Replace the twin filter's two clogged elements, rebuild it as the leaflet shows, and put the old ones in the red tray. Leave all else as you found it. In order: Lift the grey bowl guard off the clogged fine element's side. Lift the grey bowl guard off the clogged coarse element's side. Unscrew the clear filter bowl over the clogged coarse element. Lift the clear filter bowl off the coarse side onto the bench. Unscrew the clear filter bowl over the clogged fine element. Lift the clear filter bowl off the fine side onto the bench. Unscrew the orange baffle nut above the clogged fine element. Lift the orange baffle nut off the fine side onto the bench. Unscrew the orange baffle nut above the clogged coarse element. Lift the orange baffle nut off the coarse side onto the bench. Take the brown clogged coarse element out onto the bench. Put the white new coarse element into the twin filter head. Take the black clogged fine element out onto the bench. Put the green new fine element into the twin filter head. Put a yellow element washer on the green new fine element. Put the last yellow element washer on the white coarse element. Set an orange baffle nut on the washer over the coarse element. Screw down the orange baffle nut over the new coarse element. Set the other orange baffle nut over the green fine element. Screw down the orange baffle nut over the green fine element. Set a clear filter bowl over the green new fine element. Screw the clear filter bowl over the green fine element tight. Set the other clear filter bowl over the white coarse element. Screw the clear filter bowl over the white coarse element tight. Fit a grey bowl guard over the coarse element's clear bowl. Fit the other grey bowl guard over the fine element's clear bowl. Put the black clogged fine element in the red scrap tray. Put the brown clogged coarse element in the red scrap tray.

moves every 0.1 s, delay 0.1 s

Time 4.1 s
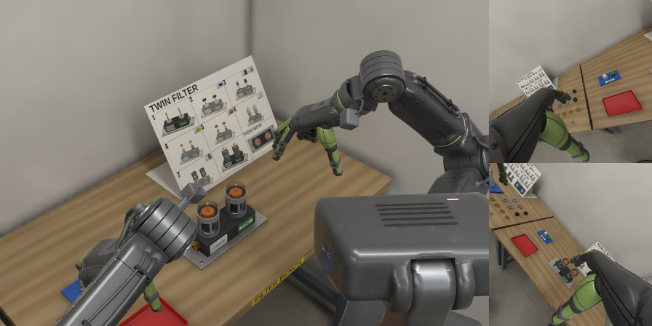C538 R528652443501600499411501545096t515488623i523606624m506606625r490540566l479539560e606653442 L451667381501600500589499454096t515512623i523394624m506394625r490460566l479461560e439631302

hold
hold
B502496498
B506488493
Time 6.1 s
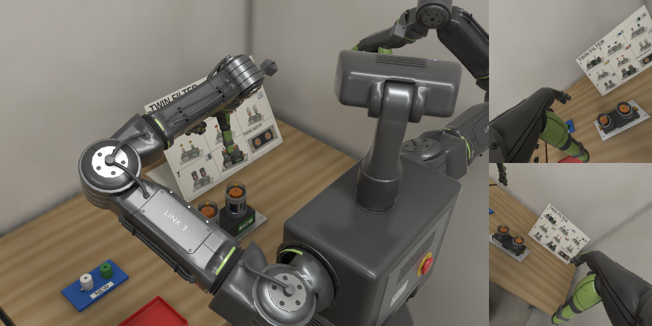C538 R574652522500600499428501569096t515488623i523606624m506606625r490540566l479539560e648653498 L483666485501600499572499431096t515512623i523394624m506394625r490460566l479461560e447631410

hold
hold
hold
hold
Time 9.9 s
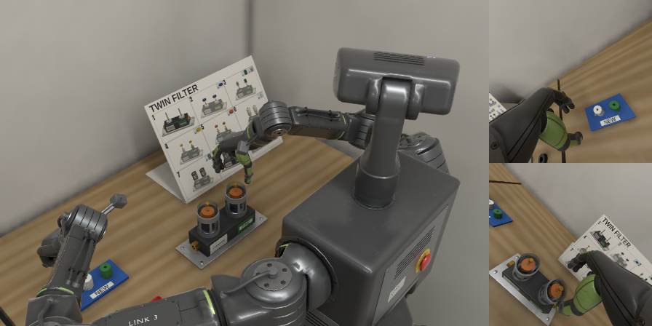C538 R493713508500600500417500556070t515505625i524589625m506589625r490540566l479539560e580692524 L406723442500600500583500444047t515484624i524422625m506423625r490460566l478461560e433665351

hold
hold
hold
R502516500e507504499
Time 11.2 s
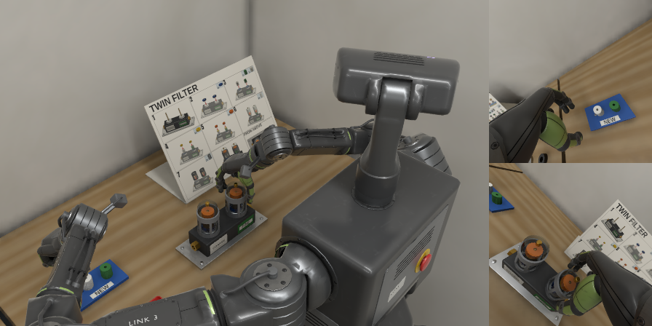C538 R495730508500600500417500556067t515506625i524588625m506588625r490540566l479539560e586699522 L406723442500600500583500444047t515484624i524422625m506423625r490460566l478461560e433665352

Ri500488500m500488500
Rt500510500i500488500m500488500
Rt500505499i500497499m500497499
Rt501522496i499490498m500491497r500500498l500500498
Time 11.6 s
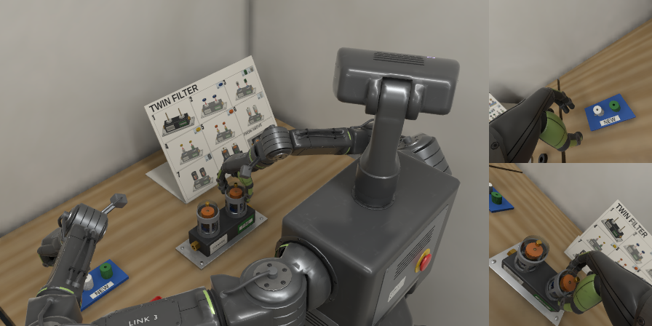C538 R495730508500600500418500557051t515512625i524578626m506578626r490540566l479539560e586699522 L406723442500600500583500444047t515484624i524422625m506423625r490460566l478461560e433665352

Rt503538490i498483497m500484495r500500497l501500497
Rt504541488i498479496m500481494r500500497
Rt504543486i498476495m500478493r500500497l501501497
Rt504542486r500500497
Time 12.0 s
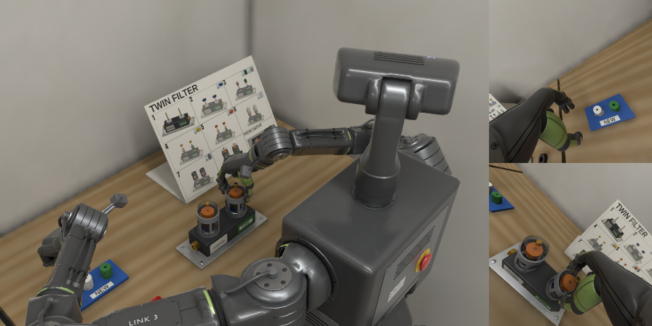C538 R495730508500600500418500557048t515515624i524579625m506578625r490540563l479539557e586699522 L407723442500600500583500444047t515484624i524422625m506423625r490460566l478461560e433665351

Rr500500497l500500498
R501498499500500500500m499478493r500500497l500500498
hold
Rr500501497l500501498
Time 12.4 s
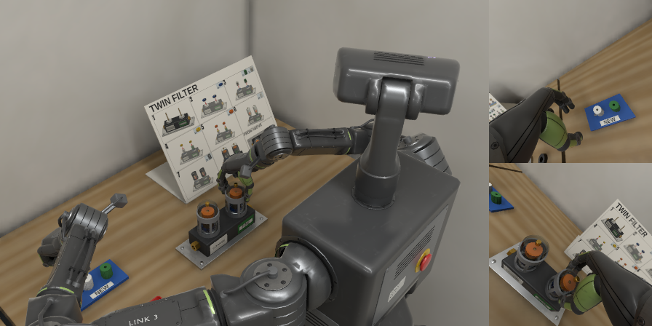C538 R495730508500600500418500557048t515515624i525579625m506578625r490540559l479540553e586699522 L406723442500600500583500444047t515484624i524422625m506423625r490460566l478461560e433665351

R501496499
R501493499
R500490499r500501499l500501499
R501492500
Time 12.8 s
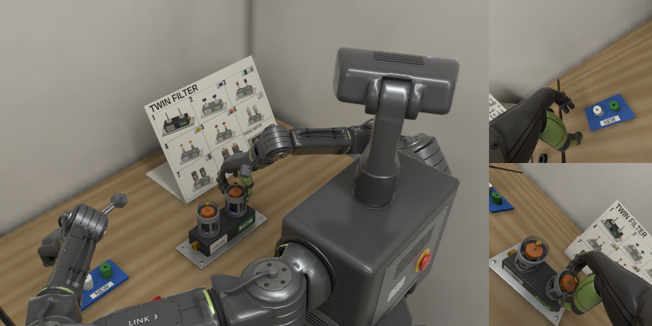C538 R495729508500600500418500557048t515515624i525579625m506578625r490541557l478541552e586698522 L406723442500600500583500444047t515484624i524422625m506423625r490460566l478461560e433665351

R501491500
R501486500r499501499
R501472499
R501460499
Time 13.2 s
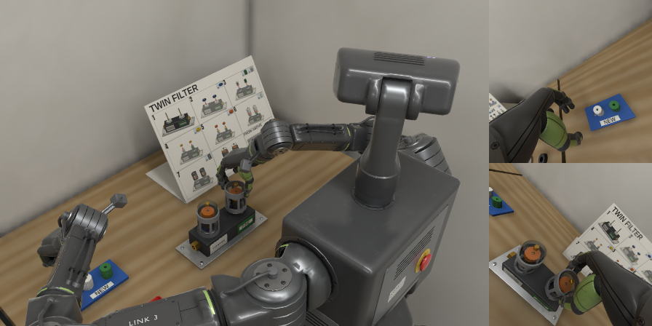C538 R495722508500600500418500557048t515515624i525579625m506578625r490542556l478542551e584696523 L406723442500600500583500444047t515484624i524422625m506423625r490460566l478461560e433665351

R501453500
R503454500e488477508
R514465502500499500500
R527479506500497500500
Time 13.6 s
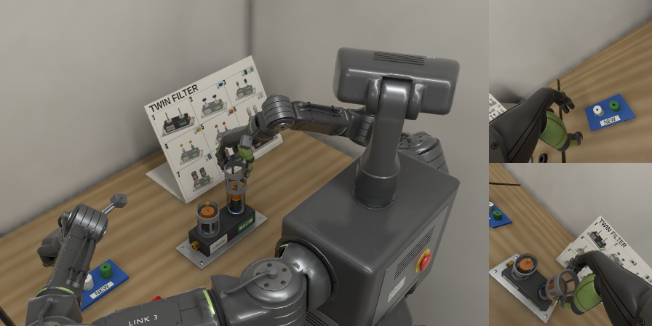C538 R496705508500600500417500556048t515515624i525579625m506578625r490542556l478542551e581687526 L406723442500600500583500444047t515484624i524422625m506423625r490460566l478461560e433664352

R538495509500496500500t505541487r500501500
R543508510500496500500
R541521510500496500500
R536529509500496500500
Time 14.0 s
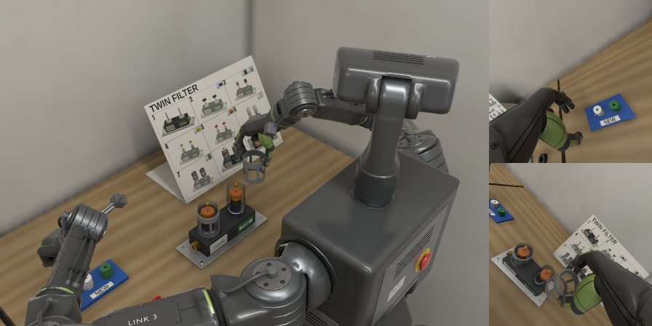C538 R513707512500600500414500551048t516515625i525578625m506578625r490543556l478542551e602685525 L407723442500600500583500444047t515484624i524422625m506423625r490460566l478461560e433664351

R533533508500495499500
R531535507500495499500
R530535507500496500500t504540487m500480494
R530536507500496500500
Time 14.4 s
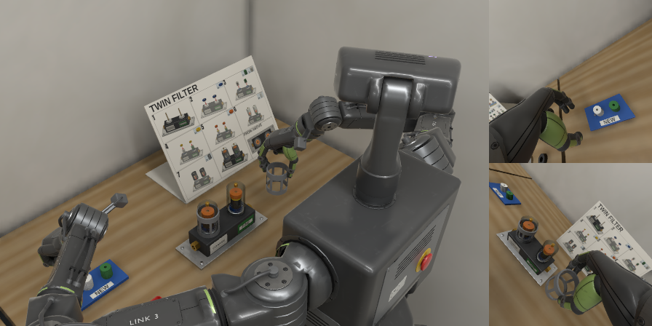C538 R527722516500600500411500545048t516515625i525578625m506578625r490543556l478542551e624679519 L407723442500600500583500444047t515484624i524422625m506423625r490460566l478461560e433665352

R530535507500496500500
R529535506500496500500
R525534505500496500500
R518531504500497500500
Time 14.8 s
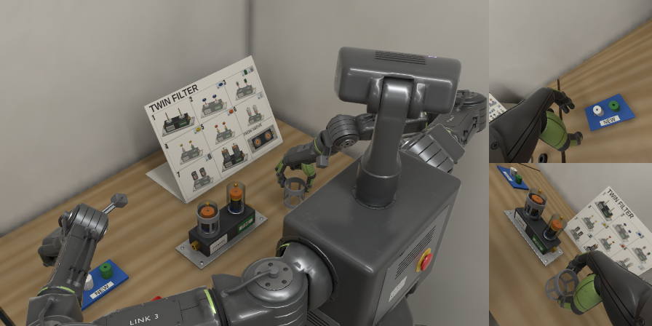C538 R539738518501600500408501540048t516515625i525578625m506578625r490543556l478542551e635669513 L407723442500600500583500444047t515484624i524422625m506423625r490460566l478461560e433665352

R510522502500498501500
R503512500
R500504499500500500500
R500500499
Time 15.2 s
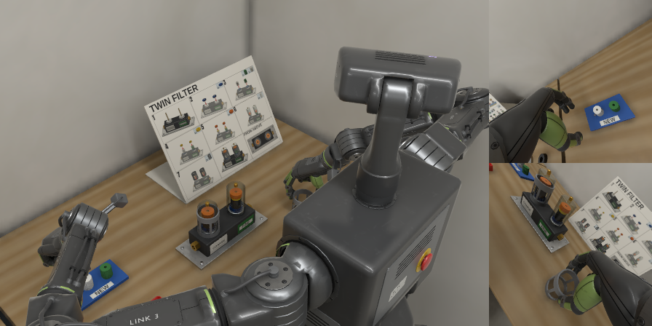C538 R541744519500600500408500538048t516515625i525578625m506578625r490543556l478542551e636670513 L407723442500600500583500444047t515484624i524422625m506423625r490460566l478461560e433665352

hold
hold
R501500499
R500501499
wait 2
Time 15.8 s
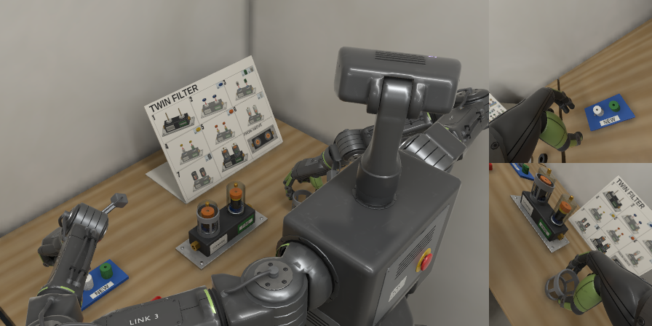C538 R541745519500600500408500538048t516515624i525578625m506577625r490543556l478542551e636670513 L407723442500600500583500444047t515484624i524422625m506423625r490460566l478461560e433665352

R501500499t502532492i497483497m500485496
R501499499t500511499i499494500m500495499
Rt500499500i500501500m500501500
Rt500497500i501503500m500503500
Rt500496500i500505500m500504500
Rt500489499i500512499m500512499r500499502l501498502
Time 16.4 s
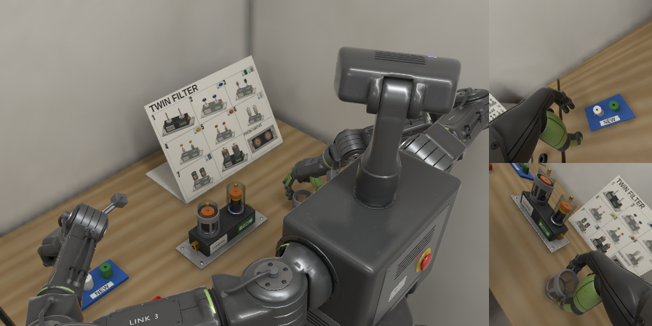C538 R541745519500600500408500538058t515510625i525583626m506582625r490543556l478542551e636670513 L407723442500600500583500444047t515484624i524422625m506423625r490460566l478461560e433665352

Rt500492500i499508500m500509500r500498506l500499503
Rt500497500i499502500m500504500r500499504l500498506
Rm500499500
Rt500502500r500500502l500500503
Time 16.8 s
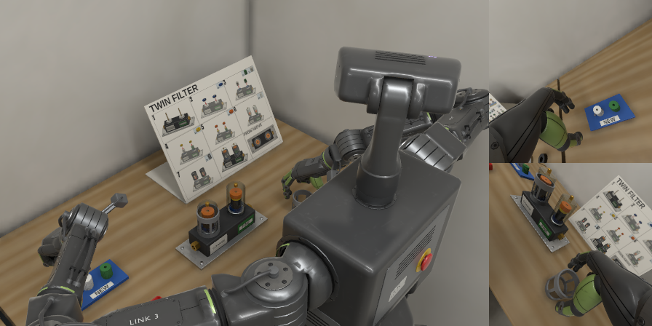C538 R541745519500600500408500538069t515504624i524588625m506589625r490541561l478539557e636670513 L407723442500600500583500444047t515484624i524422625m506423625r490460566l478461560e433665352

Rl501500502
Rr500500502
R500499499r500500502
Rr500500502l500500501
R500499499r500500502
hold
Rr500499501
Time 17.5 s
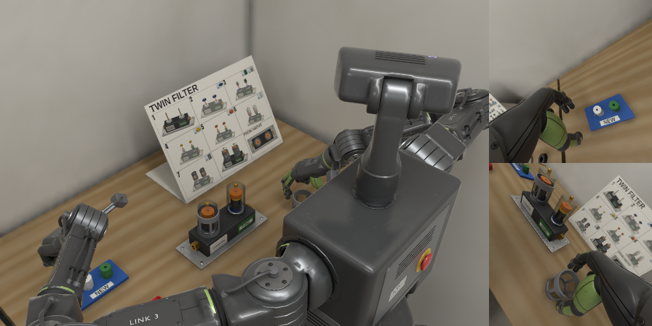C538 R541745519500600500408500538068t515505624i524588625m506588625r490541566l478539560e636670513 L407723442500600500583500444047t515484624i524422625m506423625r490460566l478461560e433665352

Rr500499501
R500495499
R500489499
R497479497500501500500
R489469493500502500500
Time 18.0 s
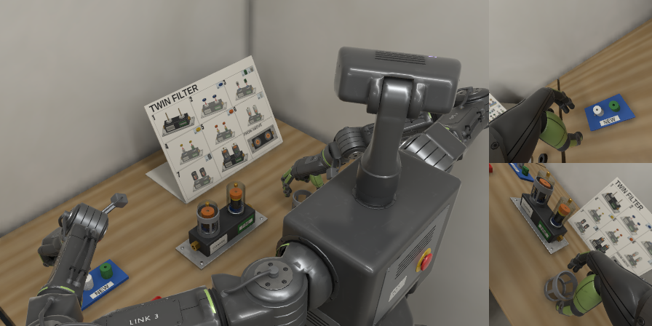C538 R540738518500600500408500539068t515505624i524588625m506588625r490540566l478539560e636668513 L407723442500600500583500444047t515484624i524422625m506423625r490460566l478461560e433665352

R478463488500503500500
R469463484500503500500
R464464482500504500500e460538518
R462465481500504500500
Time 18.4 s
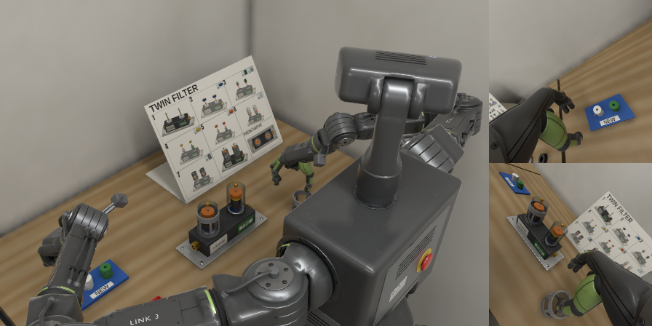C538 R528725513500600500410500543068t515505624i524588625m506588625r490540566l478539560e626679518 L407723442500600500583500444047t515484624i524422625m506423625r490460566l478461560e433665352

R460469480500504500500
R457477479500504500500
R454487478500503500500
R452494477500503500500
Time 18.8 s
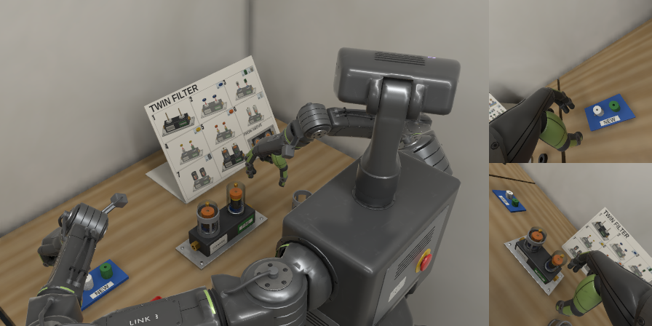C538 R507715503500600500412500548068t515505624i524588625m506588625r490540566l478539560e597692524 L406723442500600500583500444047t515484624i524422625m506423625r490460566l478461560e433665352

R451498476500504500500
R451499476500504500500
R452502477501504500500e440505487
R454507478501503501500e449503485
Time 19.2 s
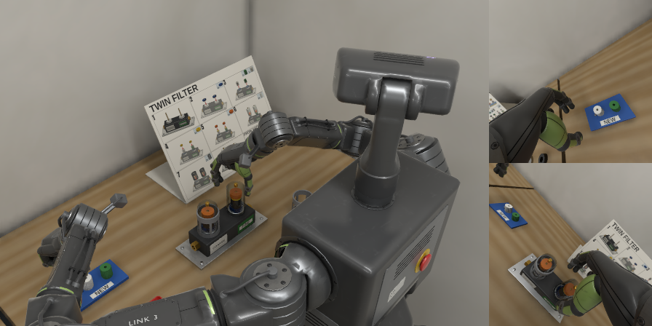C538 R485715494501600500416501554068t515505624i524588625m506588625r490540566l478539560e569697520 L406723442500600500583500444047t515484624i524422625m506423625r490460566l478461560e433665352

R464517482500503501500
R481530490500503501500
R494531497500502501500
R501522500
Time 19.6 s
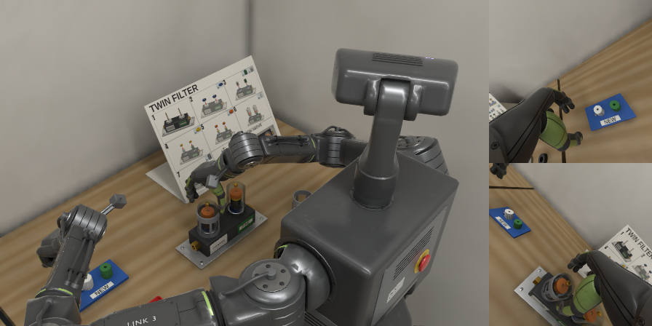C538 R477727490501600500417500556068t515505624i524588625m506588625r490540566l478539560e560702515 L406723442500600500583500444047t515484624i524422625m506423625r490460566l478461560e433665351

R503512501
R502508501
R501506500
R501503500
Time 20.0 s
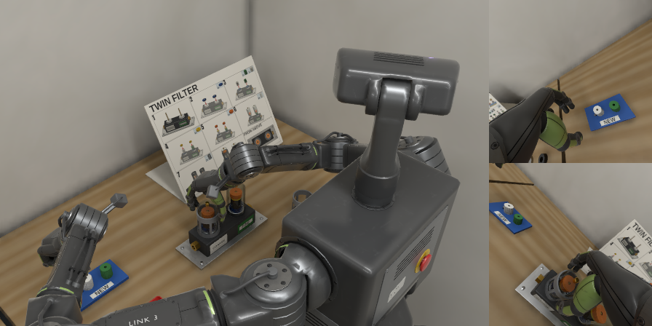C538 R477730490500600500417500556068t515505624i524588625m506588625r490540566l478539560e562704514 L406723442500600500583500444047t515484624i524422625m506423625r490460566l478461560e433665352

hold
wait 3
R502499500
R502499501
hold
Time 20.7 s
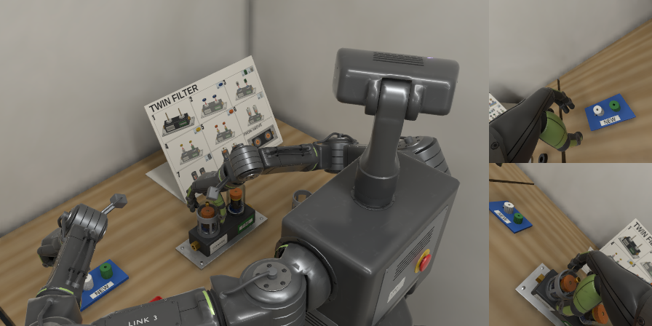C538 R477730490500600500417500556068t515505624i524588625m506588625r490540566l478539560e562704514 L406723442500600500583500444047t515484624i524422625m506423625r490460566l478461560e433665351

hold
hold
Rt500512500i500488500m500488500
hold
Rt500511500i500489500m500488500
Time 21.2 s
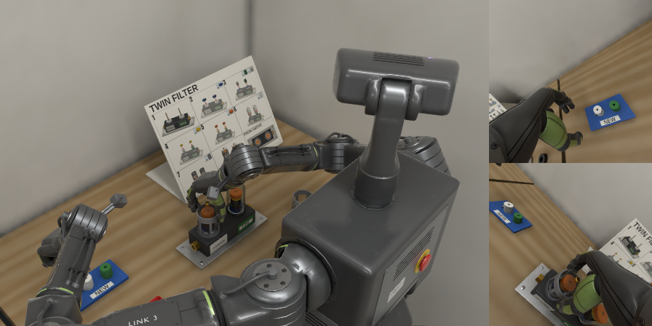C538 R477730490500600500417500556052t515512625i524579626m506579625r490540566l478539560e562704514 L406723442500600500583500444047t515484624i524422625m506423625r490460566l478461560e433665352

Rt500505499i500498499m500498499
Rt501522496i499490498m500492497r500500498l501500498
Rt503538490i498482496m500484495r500500497
Rt504542488i498480496m500482495r500500497l501500497
Rt504543486i498477495m500479494r500500497
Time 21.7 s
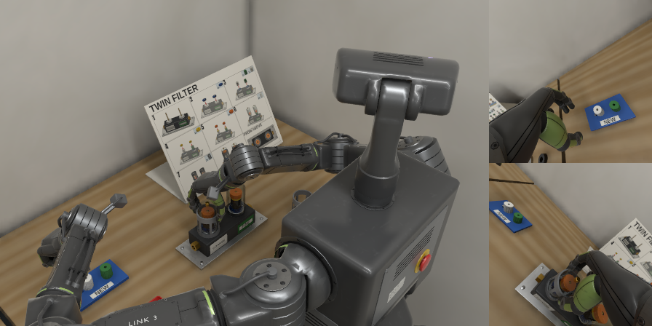C538 R477730490500600500417500556049t515514624i524579625m506578625r490540564l479539558e562704514 L406723442500600500583500444047t515484624i524422625m506423625r490460566l478461560e433665352

Ri498476495r500500497l501500498
Rr500500497l501501498
Rr500500497l500500498
R501497499l500500498
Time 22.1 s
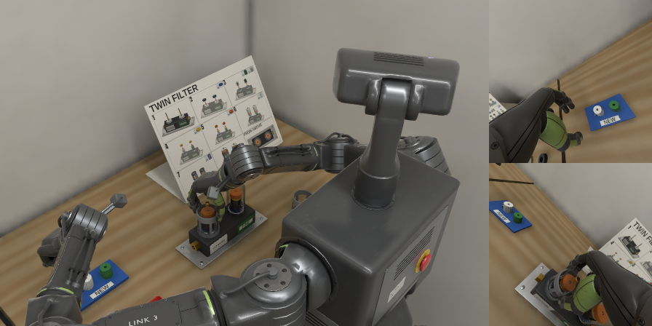C538 R477730490500600500418500557048t515515624i524578625m506578625r490540560l479540555e562704514 L406723442500600500583500444047t515484624i524422625m506423625r490460566l478461560e433665351

R501494499r500501497l500500498
R501492500
R502491500
R502491500r500501499l500501499
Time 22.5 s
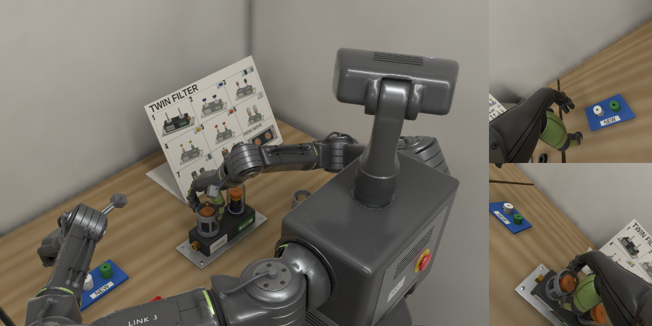C538 R477728490500600500417500556048t515515624i524578625m507578625r490541557l479540552e561703515 L406723442500600500583500444047t515484624i524422625m506423625r490460566l478461560e433665351

R502490500
R501480500
R501465500r499501499l500501499
R501455499e484477505
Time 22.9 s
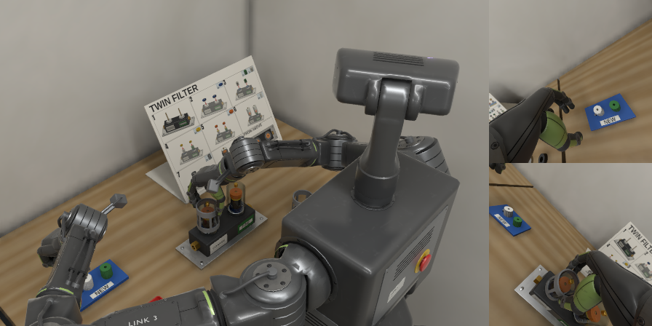C538 R477719490500600500417500556048t515515624i524578625m507578625r490542557l478541551e558699516 L406723442500600500583500444047t515484624i524422625m506423625r490460566l478461560e433665351

R501453499e483472506
R501459491500499500500e484468508
R502472477500496500500e484468506
R501488463500493500500e483471502
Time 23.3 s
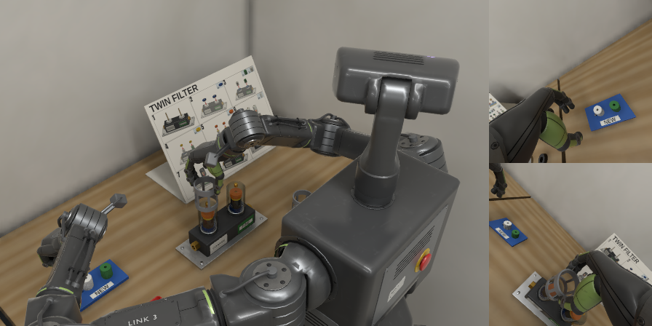C538 R477704488500600500417500555048t515515624i524578625m507578625r490542556l478542551e552687519 L406723442500600500583499444047t515484624i524422625m506423625r490460566l478461560e433665352

R501503455499492500500e482482496
R501519455499492500500t505542487i497477495r500501500e484501490
R501533462500492500500e489516487
R502541467500492500500e495524488
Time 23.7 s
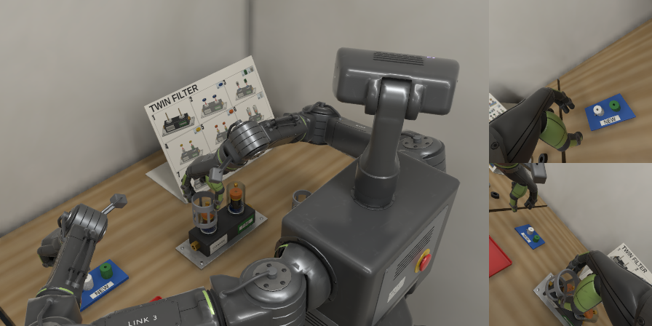C538 R477710468500600500410500544048t516515624i524578625m507578625r490543556l478542551e545685515 L406723442500600500583500444047t515484624i524422625m506423625r490460566l478461560e433664352

R502544470500492500500e498526488
R502544471500492500500e499525487
R501544470499491500500e499524486
R501543474499492500500e501522488
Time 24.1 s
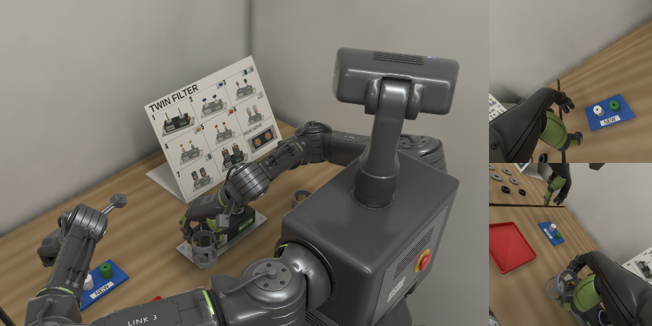C538 R477727456501600500406500534048t516515625i524578625m507578625r490543556l478542551e544696510 L406723442500600500583500444047t515484624i524422625m506423625r490460566l478461560e433665352

R501540479500493500500e503522488
R502531487500495501500e507521490
R502520494
R502509500
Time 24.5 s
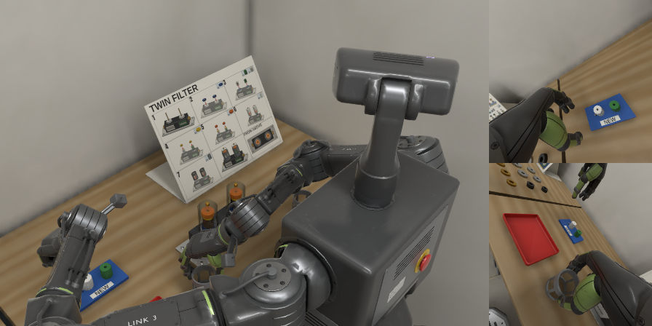C538 R477744448500600500403500525048t516515625i524578625m507578625r490543556l478542551e546704505 L406723442500600500583500444047t515484624i524422625m506423625r490460566l478461560e433665352

R501502501500500500500
hold
hold
R502500501t503532492i498483497m499485496
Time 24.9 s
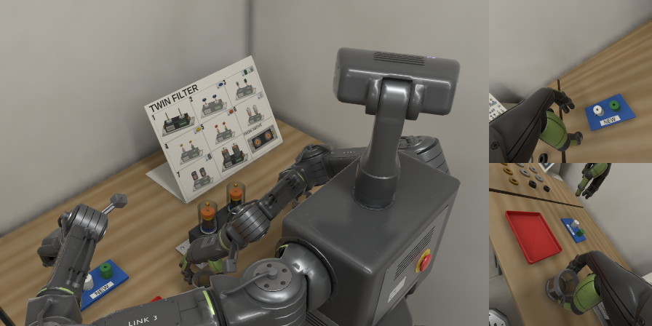C538 R477744448500600500403500525048t516515625i524578625m507578625r490543556l478542551e546704505 L406723442500600500583500444047t515484624i524422625m506423625r490460566l478461560e433665352

R502499501t501511499i499494500m500495499
Rt500499500i500501500m500501500
Rt500497500i500503500m501503500
Rt500496500i500505500m500505500 L502498500
Rt499489499i500512500m500512500r500498503l500498504
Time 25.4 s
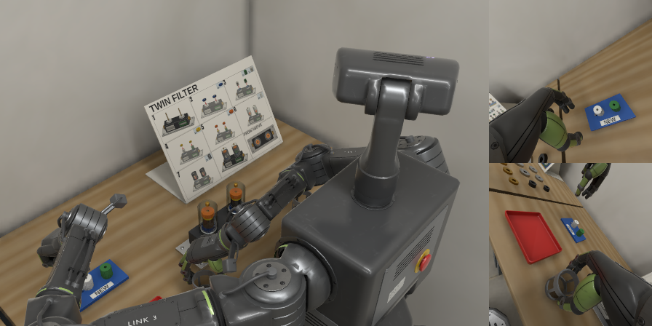C538 R477744448500600500403500525054t516512625i524581626m507580625r490543556l478542551e546704505 L406723442500600500583499444047t515484624i524422625m506423625r490460566l478461560e433665352

Rt499492500i500508500m500509500r500498506l500499503
Rt499497500i500502500m500503500r500500505l501498506
Rr500500502l501499504
Rt500502500r500500502l500500503
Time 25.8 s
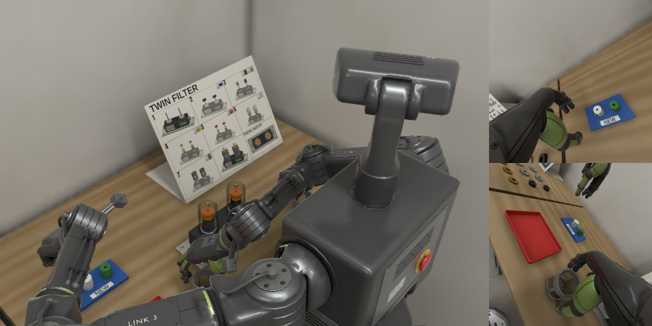C538 R477744449500600500403500525069t515504624i524589626m506589625r490542562l478539557e546704505 L406723442500600500583500444047t515484624i524422625m506423625r490460566l478461560e433665352

R501498500r500500502l500500502
R501492500r500500502
R501485501r500500502
R502474508500499500500l501500501
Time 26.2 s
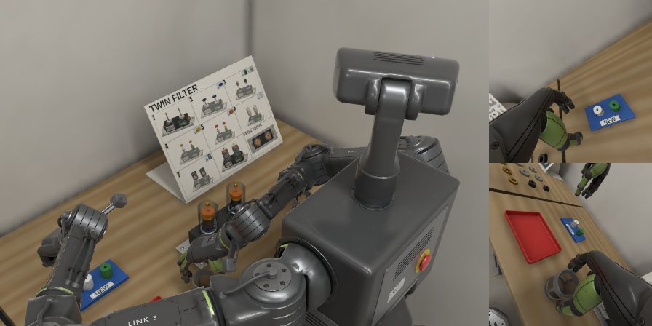C538 R477741449500600500403500526068t515505624i524588626m506588625r490541564l478539559e545703506 L406723442500600500583500444047t515484624i524422625m506423625r490460566l478461560e433665352

R504466516500498500500
R506464528500498500500r500499501
R507466536500497500500
R507467540500497501500r500499501e523475526
